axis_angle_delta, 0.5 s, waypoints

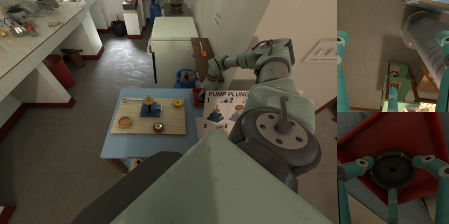R 371 -636 34, -1 0 -100, -20 -98 0, 68, tips 0 -42 146, 37 21 146, -36 21 146. L 421 229 428, 0 0 -100, 0 -100 0, 142, tips 0 82 147, 71 -41 147, -71 -41 147. Base. Head -41 53. Camera 82 -51 666, 45 -40 -80, -66 -75 0

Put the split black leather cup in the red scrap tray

right position: 0.0 0.0 -1.1; rotation: -0.56 -0.83 0.08 0.7; gripper: 5.3; thumb: 0.0 1.0 -0.2; index: -1.3 -0.7 -0.3; middle: 1.3 -0.7 -0.3
left position: -0.1 0.0 0.0; rotation: -0.96 0.28 -0.01 0.1
base: 0.0 0.0 0.0
